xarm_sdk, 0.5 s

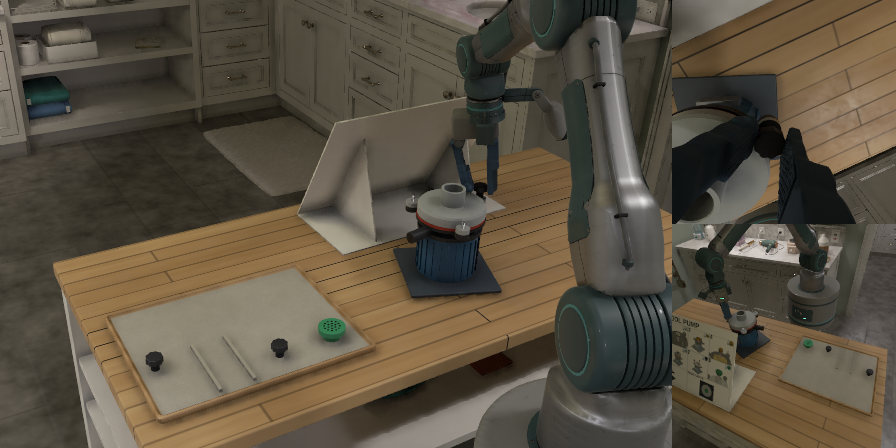R 580 -188 165, -8 -11 -99, -56 -81 14, 25. Camera -510 625 805, 80 -37 -48, -41 -91 2
arm.set_servo_cartesian([579.6, -187.9, 165.5, 171.9, 0.2, -34.6])
arm.set_gripper_position(234)

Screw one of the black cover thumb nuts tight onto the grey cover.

arm.set_servo_cartesian([575.3, -180.8, 165.5, 171.8, 0.2, -77.5])
arm.set_gripper_position(102)
